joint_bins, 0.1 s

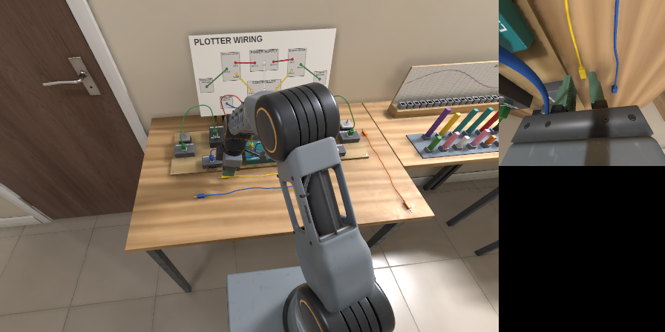R joints -16 39 99 18 41 -86, 518 173 50, 0 21 -98, -100 2 1, 24. Torso joints 471. Base. Head -7 52. Camera 15 158 693, 62 -7 -78, -11 -99 0

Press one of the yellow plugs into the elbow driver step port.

128 129 128 128 127 127 64 128 128 128 128 128 128
